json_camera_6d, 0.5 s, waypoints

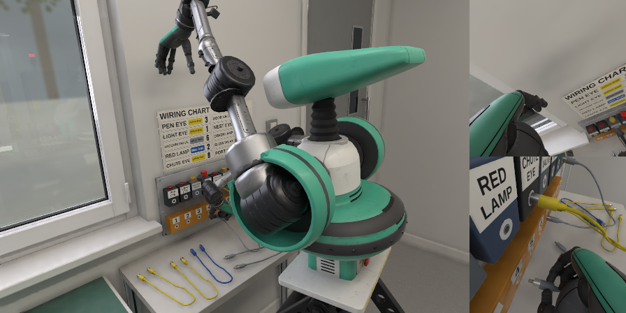R -78 264 1246, -33 80 50, 78 -7 63, 2, tips 17 35 106, 18 59 108, 6 45 63, -11 43 56, -22 42 51. L -179 -277 943, 2 96 29, 79 16 -59, 96, tips 15 12 123, 21 -106 124, 4 -106 125, -13 -107 122, -28 -104 102. Base. Camera 666, -5 -96 -27
{"right": {"position": [-0.078, 0.264, 1.246], "rotation": [-0.535, -0.598, 0.596, 0.777, -0.072, 0.626], "gripper": 0.002, "thumb": [0.017, 0.035, 0.106], "index": [0.018, 0.059, 0.108], "middle": [0.006, 0.045, 0.063], "ring": [-0.011, 0.043, 0.056], "little": [-0.022, 0.042, 0.051]}, "left": {"position": [-0.179, -0.277, 0.943], "rotation": [0.613, -0.241, 0.752, 0.789, 0.159, -0.593], "gripper": 0.096, "thumb": [0.015, 0.012, 0.123], "index": [0.021, -0.106, 0.124], "middle": [0.004, -0.106, 0.125], "ring": [-0.013, -0.107, 0.122], "little": [-0.028, -0.104, 0.102]}, "base": [0.000, 0.000, 0.000]}

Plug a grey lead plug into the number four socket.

{"right": {"position": [-0.083, 0.263, 1.248], "rotation": [-0.539, -0.588, 0.603, 0.778, -0.074, 0.624], "gripper": 0.000, "thumb": [0.018, 0.042, 0.103], "index": [0.019, 0.052, 0.104], "middle": [0.006, 0.045, 0.063], "ring": [-0.011, 0.043, 0.056], "little": [-0.021, 0.042, 0.051]}, "left": {"position": [-0.179, -0.277, 0.942], "rotation": [0.613, -0.241, 0.752, 0.789, 0.159, -0.593], "gripper": 0.096, "thumb": [0.015, 0.012, 0.123], "index": [0.021, -0.106, 0.124], "middle": [0.004, -0.106, 0.125], "ring": [-0.013, -0.107, 0.122], "little": [-0.028, -0.104, 0.102]}, "base": [0.000, 0.000, 0.000]}
